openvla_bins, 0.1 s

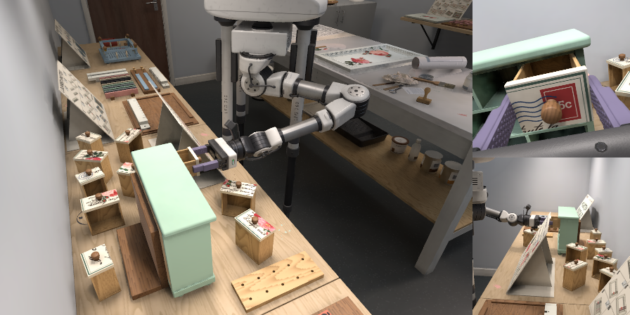R -129 10 940, -90 24 -37, -44 -50 75, 74. Base. Camera 718, 0 -83 -55

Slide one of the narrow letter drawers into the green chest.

123 129 126 128 128 128 149 128 128 128
